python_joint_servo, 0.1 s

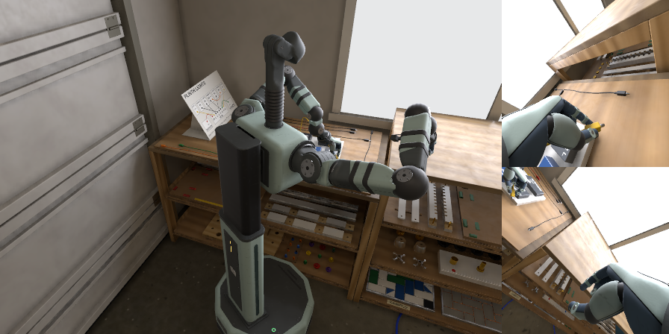R joints 161 75 55 116 81 -10 -74, 430 -367 323, 6 -16 -99, 93 36 0, 14, tips 13 21 104, 13 58 105, 6 37 62, -9 34 55. L joints 115 19 54 121 49 33 11, 473 43 104, 3 -22 -97, -100 -2 -3, 0, tips 13 -31 104, 13 -49 106, 5 -38 53, -9 -36 47. Torso joints 728. Base. Camera -592 -821 996, 45 68 -58, 82 -57 -3
right.servo_j([2.814, 1.309, 0.966, 2.020, 1.422, -0.178, -1.285])
right.gripper.move(0.014)
right.move_thumb(0.013, 0.021, 0.104)
right.move_index(0.013, 0.058, 0.105)
right.move_middle(0.006, 0.037, 0.062)
right.move_ring(-0.009, 0.034, 0.055)
left.servo_j([2.006, 0.333, 0.936, 2.117, 0.850, 0.583, 0.183])
left.gripper.move(0.000)
left.move_thumb(0.013, -0.031, 0.104)
left.move_index(0.013, -0.049, 0.106)
left.move_middle(0.005, -0.038, 0.053)
left.move_ring(-0.009, -0.036, 0.047)
torso.move(0.728)
base.move(0.000, 0.000, 0.000)

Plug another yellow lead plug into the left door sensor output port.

right.move_index(0.012, 0.058, 0.105)
right.move_middle(0.005, 0.037, 0.061)
left.servo_j([2.057, 0.243, 0.938, 2.068, 0.957, 0.494, 0.198])
left.move_thumb(0.016, -0.052, 0.095)
left.move_index(0.017, -0.027, 0.095)
left.move_middle(0.005, -0.038, 0.052)
left.move_ring(-0.009, -0.037, 0.046)
base.move(0.000, 0.000, -0.001)
